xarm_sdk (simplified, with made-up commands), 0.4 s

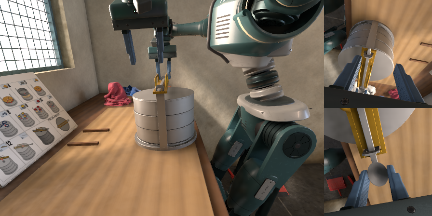R 327 -91 214, 0 0 -100, 100 -1 0, 30. L 351 239 298, 0 -40 -92, 100 -2 1, 55. Base. Camera 292 696 306, 6 -96 -28, -100 -5 -6
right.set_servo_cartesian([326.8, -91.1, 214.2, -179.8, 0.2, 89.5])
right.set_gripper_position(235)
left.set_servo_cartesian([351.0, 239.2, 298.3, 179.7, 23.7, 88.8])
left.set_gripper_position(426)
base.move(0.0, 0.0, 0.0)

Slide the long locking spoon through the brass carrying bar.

right.set_servo_cartesian([326.8, -90.4, 214.2, -179.8, 0.1, 89.5])
right.set_gripper_position(328)
left.set_servo_cartesian([351.0, 239.2, 298.3, 179.7, 23.8, 88.8])
base.move(0.0, -0.1, 0.0)
